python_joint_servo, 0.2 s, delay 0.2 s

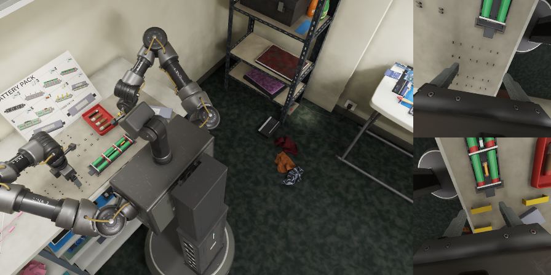R joints 117 20 -110 132 -66 11 112, 396 -139 943, 2 1 -100, 100 -4 2, 74. L joints 120 31 -115 126 -68 15 90, 436 216 954, 0 0 -100, -100 3 0, 100. Torso joints 672. Base. Camera -391 322 2172, 33 -43 -84, -79 -61 0
right.servo_j([2.034, 0.356, -1.912, 2.302, -1.155, 0.186, 1.952])
right.gripper.move(0.074)
left.servo_j([2.089, 0.546, -2.015, 2.198, -1.186, 0.259, 1.571])
left.gripper.move(0.100)
torso.move(0.672)
base.move(0.000, 0.000, 0.000)

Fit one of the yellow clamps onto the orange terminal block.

right.servo_j([2.041, 0.605, -1.968, 2.436, -1.205, 0.159, 1.820])
left.servo_j([2.089, 0.547, -2.015, 2.198, -1.186, 0.259, 1.569])
